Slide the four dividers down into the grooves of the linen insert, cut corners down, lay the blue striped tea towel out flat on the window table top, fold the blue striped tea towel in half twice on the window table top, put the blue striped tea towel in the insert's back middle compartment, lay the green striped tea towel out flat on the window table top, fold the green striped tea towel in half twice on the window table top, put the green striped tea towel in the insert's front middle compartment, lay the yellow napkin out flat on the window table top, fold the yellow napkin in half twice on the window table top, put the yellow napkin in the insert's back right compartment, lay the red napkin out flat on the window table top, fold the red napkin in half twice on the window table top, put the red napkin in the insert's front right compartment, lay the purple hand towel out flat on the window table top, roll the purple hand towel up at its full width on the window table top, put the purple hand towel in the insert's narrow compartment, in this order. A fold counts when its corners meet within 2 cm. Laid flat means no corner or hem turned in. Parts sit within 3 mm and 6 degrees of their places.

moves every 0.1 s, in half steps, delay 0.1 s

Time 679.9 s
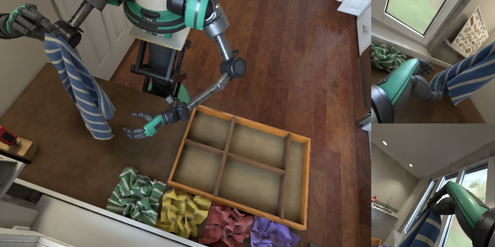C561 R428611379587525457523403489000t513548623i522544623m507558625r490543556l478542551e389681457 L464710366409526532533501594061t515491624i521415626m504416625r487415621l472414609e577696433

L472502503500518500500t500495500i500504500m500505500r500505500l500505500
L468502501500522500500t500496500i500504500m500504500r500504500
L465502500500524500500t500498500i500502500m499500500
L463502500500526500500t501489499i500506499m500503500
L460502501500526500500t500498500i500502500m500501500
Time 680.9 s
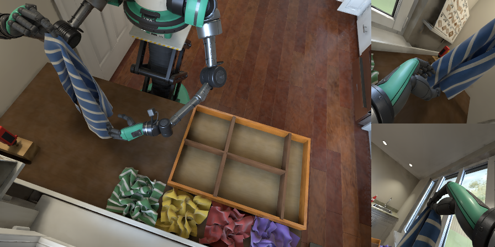C561 R427611379587525457523403489000t513548623i522544623m507558625r490543556l478542551e389681457 L447711368428526564566500575044t515482624i521423625m504423625r487422622l472420609e553698420

L473504523
L476504520
L481502517
L486500513
L491500508
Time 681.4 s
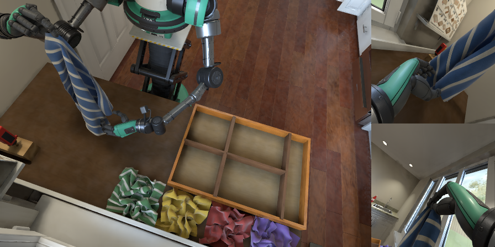C561 R428611379587525457523403489000t513548623i522544623m507558625r490543556l478542551e390681457 L440712373429526566568500573045t515483624i521423625m504423625r487422622l472420609e549698420

L496500505
L499500502
hold
hold
hold
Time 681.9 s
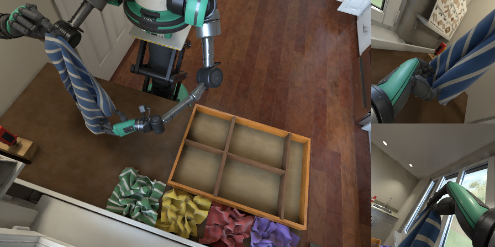C561 R428611379587525457523403489000t513548623i522544623m507558625r490543556l478542551e389681457 L440712374429526566568500573045t515483624i521423625m504423625r487422622l472420609e549699421

hold
hold
hold
hold
hold
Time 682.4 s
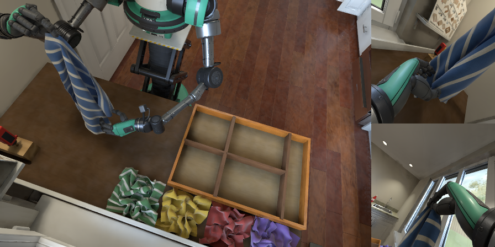C561 R428611379587525457523403489000t513548623i522544623m507558625r490543556l478542551e389681457 L440712374429526566568500573045t515483624i521423625m504423625r487422622l472420609e549699421

hold
hold
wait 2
Lt500499500
Lt500495500i500505500m500505500r500505500l500505500
hold
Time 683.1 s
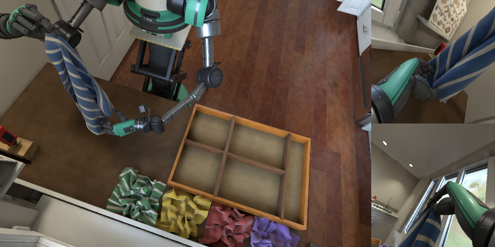C561 R428611379587525457523403489000t513548623i522544623m507558625r490543556l478542551e389681457 L440712374429526566568500573044t515483624i521423625m504423625r487422622l472421609e549699421

Lt500496500i500505500m500505500r500505500l500505500
Lt500496500i500505500m500505500r500505500l500505500
Li500505500m500505500r500505500l500505500
Lt500497500i500505500m500505500r500505500l501505500
Lt500496500i500505500m500505500r500505500l501505500
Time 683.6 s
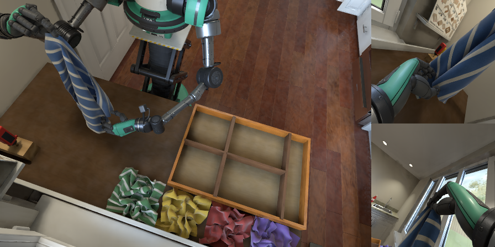C561 R428611379587525457523403489000t513548623i522544623m507558625r490543556l478542551e390681457 L440712374429526566568500573029t515476624i521432625m504432625r487431622l472430609e549699421

Li500505500m500505500r500505500l500505500
Lt500496500i500505500m500505500r500505500l500505500
Lt500496500i500505500m500505500r500505500l500505500
Lt500496500i500505500m500505500r500505500l500505500
Lt500496500i500506500m500505500r500505500l500505500
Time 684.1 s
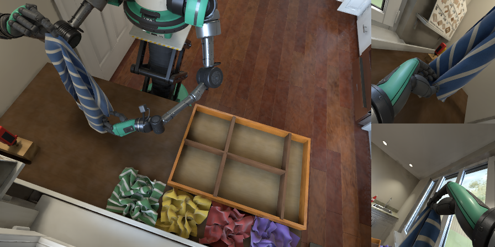C561 R428611379587525457523403489000t513548623i522544623m507558625r490543556l478542551e389681457 L440712374429526566568500573014t515470624i521441626m504441625r487440622l472438609e549699421

Lt500496500i500506500m500505500r500505500l500505500
Lt500495500i500506500m500505500r500505500l500505500
Lt500495500i500506500m500505500r500505500l500505500
Lt500495500i500506499m500506500r500505500l500506500
Lt500495500i500506499m500506500r500505500l500506500
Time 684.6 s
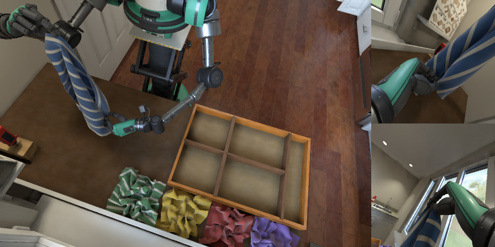C561 R428611379587525457523403489000t513548623i522544623m507558625r490543556l478542551e389681457 L440712374429526566568500573000t515464625i521449626m504449626r487448622l472447609e549699421

Lt500494500r500505500
Lt500493499m500503499
Lt501486495i499508497m500505497
L502500501t503474489i498515494m501508496
L509498498498498499500t505464482i497520490m502511494
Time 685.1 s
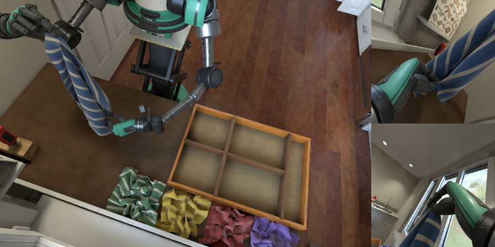C561 R428611379587525457523403489000t513548623i522544623m507558625r490543556l478542551e389681457 L440712374429526566568500573000t515464625i521451625m503452626r487453622l472451609e549699421

L516496496497494497500
L525494493497492497500m502509495
L532492490497490497500i496519491
L537492488495488496500
L534492489497488495500
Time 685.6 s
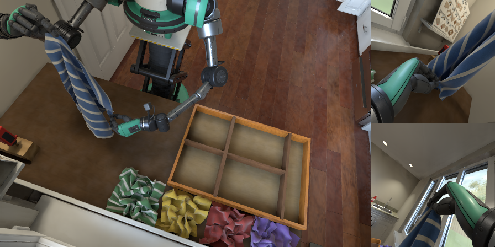C561 R428611379587525457523403489000t513548623i522544623m507558625r490543556l478542551e390681457 L445711372426529560563501577000t515462625i522451625m503454625r487453622l472451609e554698422

L534492489497488495500
L533492486497488497500
L526496489497492497500
L519496493497494497500e521490500
Le515492498
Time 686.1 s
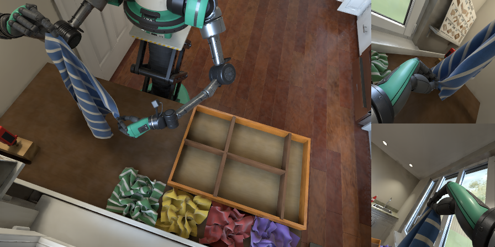C561 R428611379587525457523403489000t513548623i522544623m507558625r490543556l478542551e390681457 L453710368422534552556501583000t514462625i522451625m504454625r487453622l472451609e563697424

hold
R500498500
hold
hold
hold
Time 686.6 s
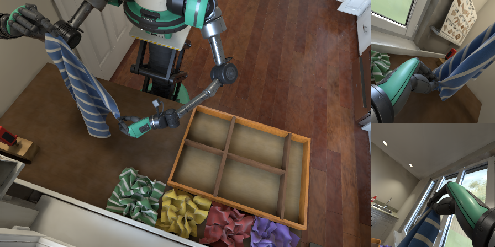C561 R428611379587525457523403489000t513548623i522544623m507558625r490543556l478542551e389681457 L454710368421534551555501584000t514462625i522451625m504454625r487453622l472451609e565696423

hold
hold
hold
hold
hold
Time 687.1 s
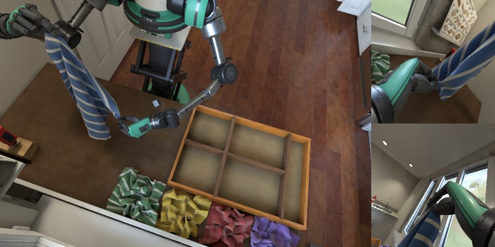C561 R428611379587525457523403489000t513548623i522544623m507558625r490543556l478542551e389681457 L454710368421534551555501584000t514462625i522451625m504454625r487453622l472451609e565696423

hold
hold
hold
hold
hold
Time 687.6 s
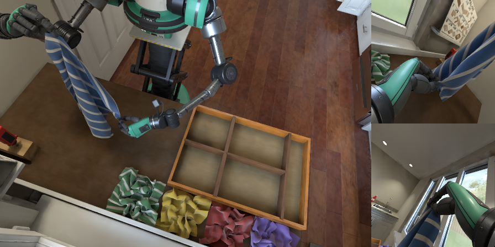C561 R428611379587525457523403489000t513548623i522544623m507558625r490543556l478542551e389681457 L454710368421534551555501584000t514462625i522451625m504454625r487453622l472451609e565696423

hold
hold
hold
hold
hold
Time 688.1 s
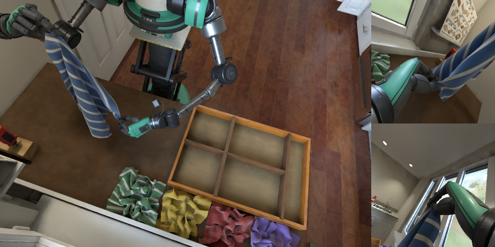C561 R428611379587525457523403489000t513548623i522544623m507558625r490543556l478542551e389681457 L454710368421534551555501584000t514462625i522451625m504454625r487453622l472451609e565696423

hold
hold
hold
hold
hold
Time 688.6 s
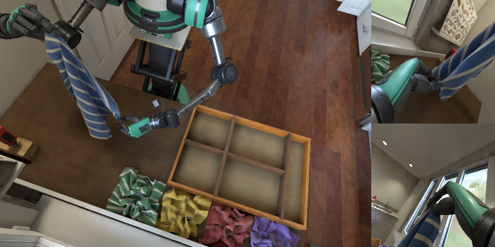C561 R428611379587525457523403489000t513548623i522544623m507558625r490543556l478542551e389681457 L454710368421534551555501584000t514462625i522451625m504454625r487453622l472451609e565696423

hold
hold
hold
R494508498503502505500 L507494496497498495500
R488518497506504510500e482492512 L517490490496498493500
R481528495508504515500e477488516 L525482484493496488500
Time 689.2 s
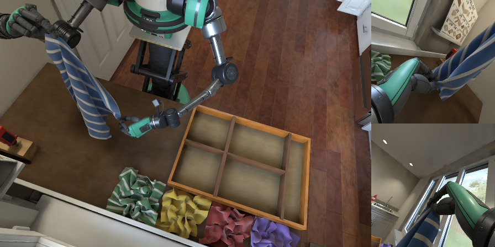C561 R427612378586528456525404488000t513548623i522544623m507558625r490543556l478542551e389681458 L455709367422537550554501584000t514462625i522451625m504454625r487453622l472451609e566695423

R477536493510504517500e476488518 L530480482490496483500
R471544492513506520500 L538472477488496478500
R468552489514508525500 L541470474486494475500
R466552488514508525500 L542468470484494475500
R468552487514508525500 L537470471484494475500
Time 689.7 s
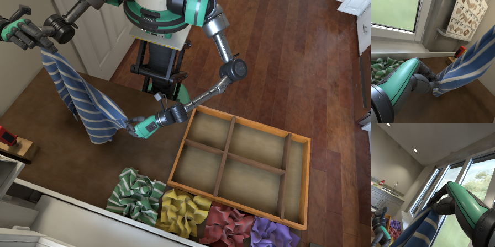C561 R420624376577547456540411476000t513548622i522544623m507558625r490543556l478542551e383678462 L464704361428555542551500586000t514462625i522451625m504454625r487453622l472451609e573686420

R468550487514508523500 L535468472487494473500
R470546489514508523500 L531470471487494473500
R467546491516508523500 L529468473489494474500
R465550492516508525500 L524470476488494476500
R463554492518508526500 L520472474488492476500
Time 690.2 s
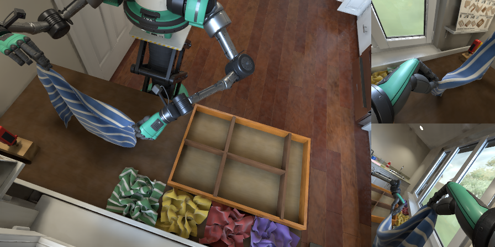C561 R411638373562567459555426462000t513548622i522544623m507558625r490543556l478542551e378674465 L473697354441574531546500589000t514462625i522451625m504454625r487453622l472451609e577676415

R461554491518508524500 L518472474488492476500
R459554490518508524500 L514472473489494474500
R461556491518508524500t506526486 L512472472489494474500
R462556489518508524500 L510470472489492474500
R463556490518508524500 L510470472489492474500
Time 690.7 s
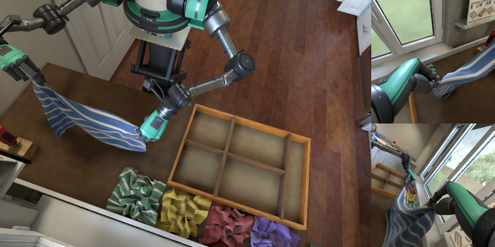C561 R400654371544584468565446447000t512548622i522544623m507558625r490543556l478542551e375669466 L477690346457588519540499592000t514461625i522451625m504454625r487453622l472451609e574670411

R463556490516508523500 L512470472487492471500
R463556490516508523500 L514470473487492471500
R465550490515508521500 L515472477490492476500
R471538492513506518500 L512478480493494481500
R481528495509504513500 L508486486494496486500
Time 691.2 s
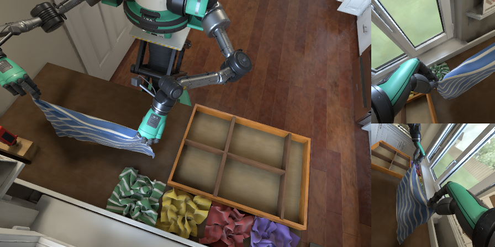C561 R390669369524595478570468436000t512548622i522544623m507558625r490543556l478542551e375666465 L481684339477597508533500594000t514461625i522451625m504454625r487453622l472451609e568664405

R488518497506504508500 L503488490494498490500
R494510500503502505500
hold
L502500501
hold
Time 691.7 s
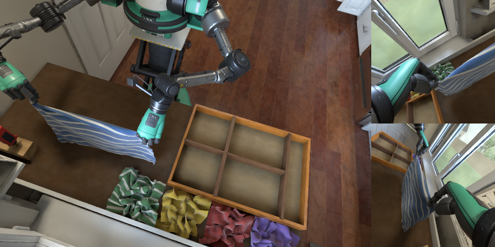C561 R387672368519597482570474434000t512548622i522544623m507558625r490543556l478542551e375665464 L482682337483598505532501595000t514461625i522451625m504454625r487453622l472451609e566662404

hold
hold
hold
hold
hold
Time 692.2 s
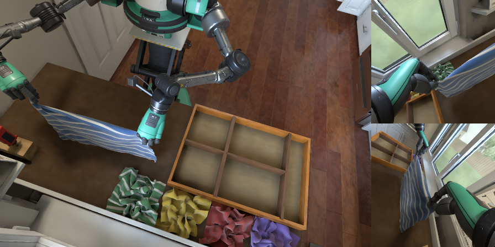C561 R387672368519597482570474434000t512548622i522544623m507558625r490543556l478542551e375665464 L482682337483598505532501595000t514461625i522451625m504454625r487453622l472451609e566662404

hold
hold
hold
hold
hold
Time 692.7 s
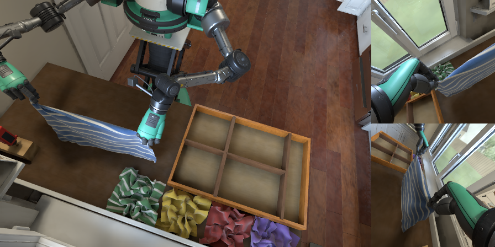C561 R387672368519597482570474434000t512548622i522544623m507558625r490543556l478542551e375665464 L482682337483598505532501595000t514461625i522451625m504454625r487453622l472451609e566662404

hold
hold
hold
hold
hold
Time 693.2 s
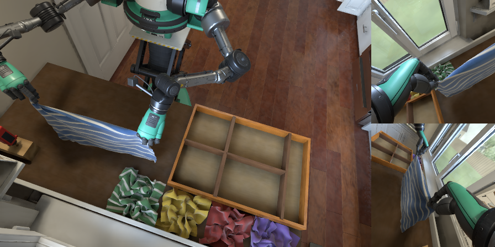C561 R387672368519597482570474434000t512548622i522544623m507558625r490543556l478542551e375665464 L482682337483598505532501595000t514461625i522451625m504454625r487453622l472451609e566662404

hold
R499508502503496503500 L499508502499500496500
R498518506505492505500 L499518504498500491500
R501530513506490508500e497498503 L500530508495500488500
R503538519508488509500 L502538513493500488500
R507546533506490508500 L507544525492500491500
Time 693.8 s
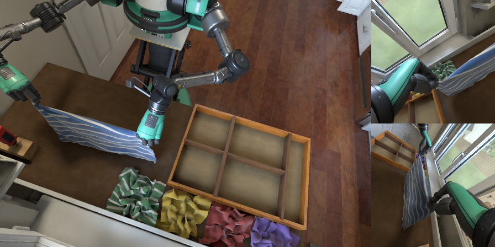C561 R387676369516598485574478437000t512548622i522544623m507558625r490543556l478542551e375665464 L482685337488599504532501595000t514461624i522451625m504454625r487453622l472451609e565662404

R515552544503492505500 L511544536492500498500e534512518
R519552551501496502500 L512544545492500500500
R520548554502496501500 L512542547489498501500
R517548551502496501500 L514542547491500502500
R515552548502496501500 L516542546491500502500
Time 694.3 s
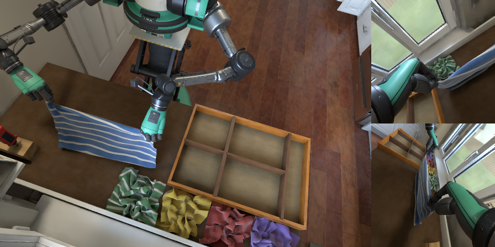C561 R390689380513599489579483441000t512549622i522544623m507558625r490543556l478542551e372672475 L485697346491599495531507595000t514461624i522451625m504454625r487453622l472451609e573666408

R515552548502496501500 L517542544492500500500
R515552550502496501500 L515542544492500500500
R515550550502496501500 L515542544491500502500
R515548550501496502500e489502555 L514542546491500502500
R515548550501496502500e489498555 L514542546491500502500
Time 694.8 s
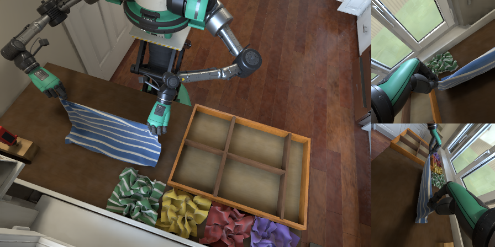C561 R394702393512599491581485443000t512549622i522544623m507558625r490543556l478542551e369677489 L489708357490599487531515594000t514461624i522451625m504454625r487453622l472451609e582669416

R516550552502496501500e491496554 L516542546491498502500
R517550551502496501500 L517544544492498500500
R517550549 L515542544492500500500
R517550549502496501500 L517544544491500502500
R515550548502496501500 L517542544489500501500
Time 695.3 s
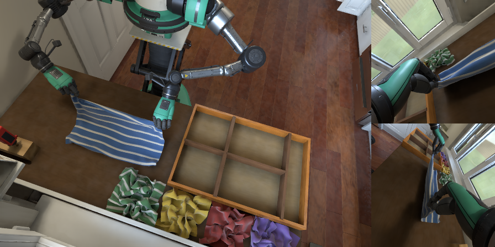C561 R399715406511599492583487446000t512549622i522544623m507558626r490543556l478542551e367676503 L493719369489597479530523592000t514461624i522451625m504454625r487453622l472451609e589671423

R515550548499496502500 L516542546489500501500
R513550549501496502500 L514542546491500502500
R513550549501496502500 L515544544491500502500
R515550550502496501500 L515544544492500500500e508508517
R517550549502496501500 L517544544492498500500
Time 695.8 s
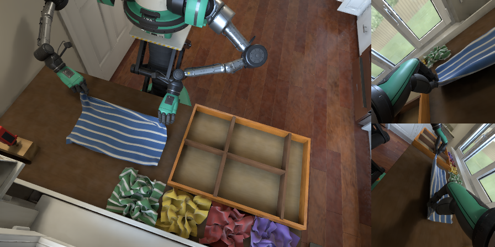C561 R402729419509599494585489449000t512549622i522543623m507558626r490543556l478542551e366673513 L496730380488595471530532590000t514461624i522451625m504454625r487453622l472451609e593674430

R517550549502496501500 L515544542489498501500
R517550549501496502500 L514548546489500501500
R517550551499496502500 L514548547491500502500
R517550551499496502500 L515546550491500502500
R517548551 L515544548489500501500
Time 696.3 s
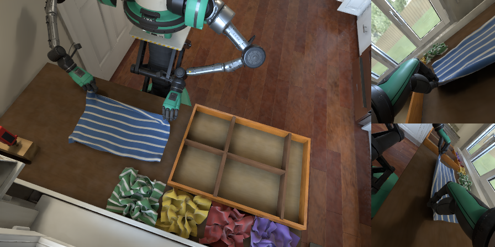C561 R407742432508600495587490451000t512549622i522543623m507558626r490543556l478542551e366669520 L500741391487592462529540587000t514461625i522451625m504454625r487453622l472451609e594677435

R515540544502498501500 L515538544487500502500
R513534535 L512532537489500503500
R507526525 L508524529491500504500
R505518518 L505514520493500502500
R501508511i496489494 L503508511
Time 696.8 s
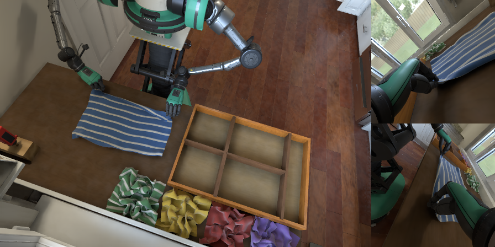C561 R411752442508600495588491453000t512549622i522543623m507558626r490543556l478542551e366666524 L503750402485587454528549583000t514461625i522451625m504454625r487453622l472451609e594682440

hold
hold
hold
hold
Ri496490495
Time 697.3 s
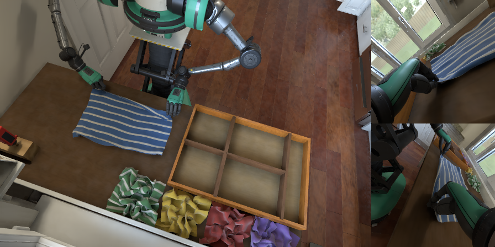C561 R411753443508600495588491453000t513549622i522542623m507559626r490543556l478542551e366666524 L504751403485587453528550582000t514461624i522451625m504454625r487453622l472451609e594683441

L501500498
hold
hold
hold
hold
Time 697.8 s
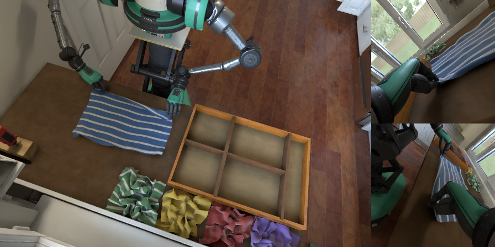C561 R411753443508600495588491453000t512549622i522542623m507559626r490543556l478542551e366666524 L504751403485587453528550582000t514461624i522451625m504454625r487453622l472451609e594683441

hold
hold
hold
hold
hold
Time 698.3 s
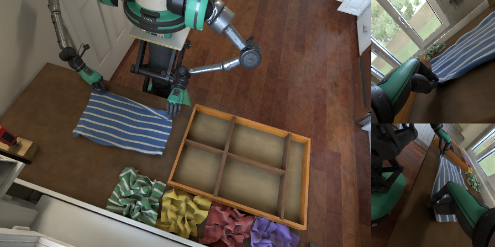C561 R411753443508600495588491453000t512550622i522542623m507559626r490543556l478542551e366666524 L504751403485587453528550582000t514461624i522451625m504454625r487453622l472451609e594683441

Rm498483491
hold
hold
hold
R500500500
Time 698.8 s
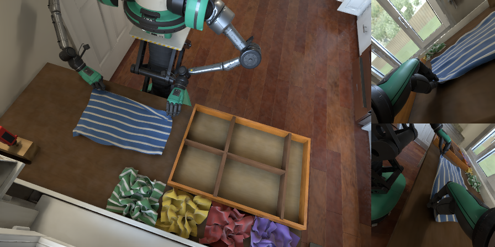C561 R411753443508600496588491453000t512552621i522541622m506559626r490543556l478542551e366666524 L504751403485587453528550582000t514461624i522451625m504454625r487453622l472451609e594683441

hold
hold
hold
hold
hold
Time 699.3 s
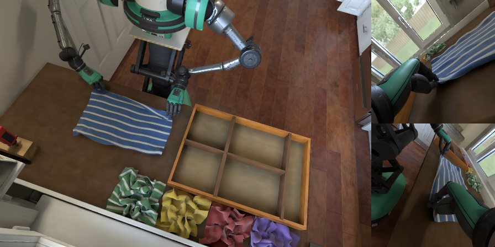C561 R411753443508600496588491453000t512552621i522541622m506558626r490543556l478542551e366666524 L504751403485587453528550582000t514461624i522451625m504454625r487453622l472451609e594683441

R496490491 L498490493
R493476481499502498500 L496478484
R490462470497502495500 L493466475502500499500
R488452461497502495500 L489458466
R486442454495504495500 L487448457504500499500
